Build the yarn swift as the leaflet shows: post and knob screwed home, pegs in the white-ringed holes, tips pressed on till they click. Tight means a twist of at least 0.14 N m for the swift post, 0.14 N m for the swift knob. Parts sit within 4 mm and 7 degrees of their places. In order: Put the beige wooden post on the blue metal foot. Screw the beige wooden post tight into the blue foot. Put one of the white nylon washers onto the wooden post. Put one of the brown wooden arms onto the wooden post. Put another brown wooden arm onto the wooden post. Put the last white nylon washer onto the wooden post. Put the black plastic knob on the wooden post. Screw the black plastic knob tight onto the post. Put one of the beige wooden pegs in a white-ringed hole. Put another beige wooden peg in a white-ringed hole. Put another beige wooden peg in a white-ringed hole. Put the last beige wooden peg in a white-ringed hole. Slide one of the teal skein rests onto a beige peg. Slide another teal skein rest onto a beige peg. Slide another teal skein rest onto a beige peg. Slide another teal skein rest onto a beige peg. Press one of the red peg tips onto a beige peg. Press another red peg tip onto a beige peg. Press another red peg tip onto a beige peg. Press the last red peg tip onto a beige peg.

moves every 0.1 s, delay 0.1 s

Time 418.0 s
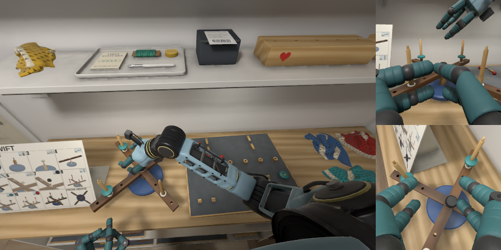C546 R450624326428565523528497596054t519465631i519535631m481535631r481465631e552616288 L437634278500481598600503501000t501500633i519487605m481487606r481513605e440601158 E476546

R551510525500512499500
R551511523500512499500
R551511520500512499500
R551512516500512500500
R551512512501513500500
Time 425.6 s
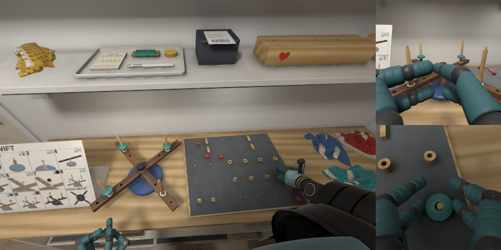C546 R613677339508566575600497492029t519477631i519522631m481527631r481474632e587606233 L437634278500481598600503501000t501500633i519487605m481487606r481513605e440601158 E476546

R499490500m500493499r500504499
R499482501500499500500m500493499
R497476501500496500500m500492498r500505499
R491472501500492499500
R483472502500488499500m500492498r500505499
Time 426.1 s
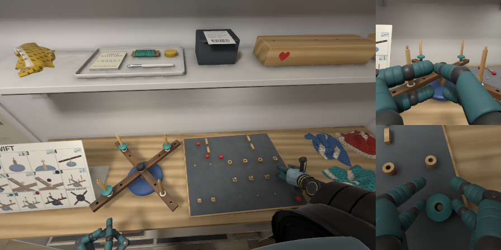C546 R613673339507566575600498493030t519476631i519523631m481526632r481475632e588605231 L437634278500481598600503501000t501500633i519487605m481487606r481513605e440601158 E476546

R472475502500485500500m500492498r500506499e520478495
R462478503500483500500
R451481504500482500500m500492498r500507498
R443482505500482500500
R437483506500482500500m500492498r500508498
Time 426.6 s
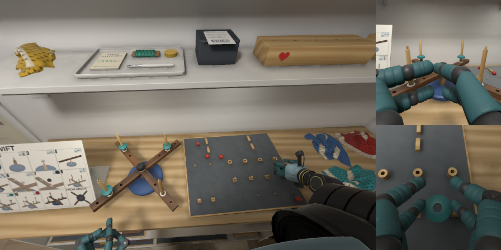C546 R604664340496566575600497509031t519476631i519523631m481525631r481474632e594598229 L437634278500481598600503501000t501500633i519487605m481487606r481513605e440601158 E476546

R433484506500482501500r500508498
R431485506500482501500m500491498
R431485505500482501500r500509498
R433484505500482500500
R437483504500482500500r500510498e506503516
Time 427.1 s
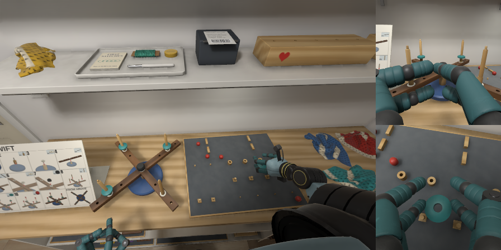C546 R580658342478566572595497531031t519476631i519523631m481524631r481474631e594599230 L437634278500481598600503501000t501500633i519487605m481487606r481513605e440601158 E476546

R442482503500482501500
R447482502500481501500
R451481500500480501500m500490497r500510497
R453480499500479500500r500511497
R454479496500479500500
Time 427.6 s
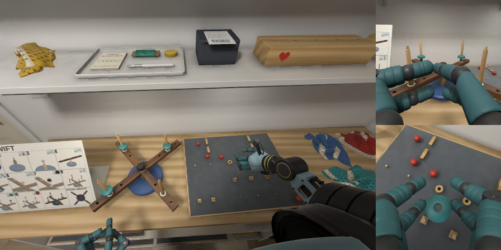C546 R557651343462566565585497553031t519476631i519523631m481525631r481475631e597599237 L437634278500481598600503501000t501500633i519487605m481487606r481513605e440601158 E476546

R456478494500479500500
R456477492500479501500r500511497
R457477490500479501500m500489497r500512497e514491528
R457478488500479501500
R457479487500479500500
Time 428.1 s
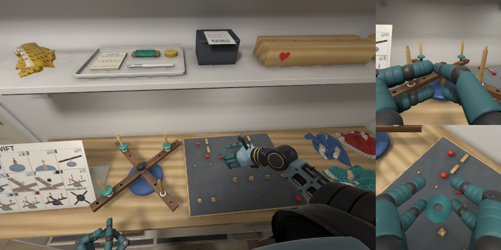C546 R538642341445566551566497575031t519476631i519523631m481525631r481475631e602597246 L437634278500481598600503501000t501500633i519487605m481487606r481513605e440601158 E476546

R457479485500479500500
R457480484500479500500m500488497r500512497
R457480483500479500500r500513497
R456481482500479500500
R456482482500479501500
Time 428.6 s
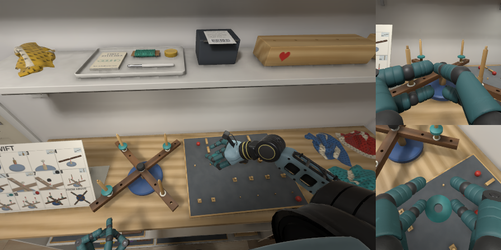C546 R523635336434566536545496589031t519476631i519523631m481525631r481475631e605595258 L437634278500481598600503501000t501500633i519487605m481487606r481513605e440601158 E476546

R456484482500479501500r500513497
R456485482500479501500
R456487481500480500500m500487496
R455489481500480500500r500514496
R454490480500481500500
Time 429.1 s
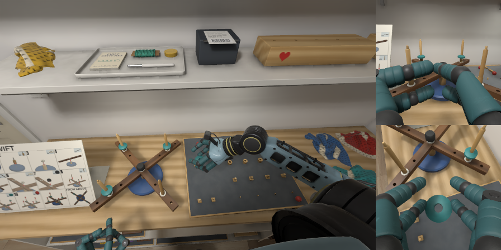C546 R506629329427566517519497598031t519476631i519523631m481525631r481475631e603595273 L437634278500481598600503501000t501500633i519487605m481487606r481513605e440601158 E476546

R453491478500482500500
R452492476500483501500m500486496
R451492473500483501500
R451493471500483501500
R454494472500484500500r500515496
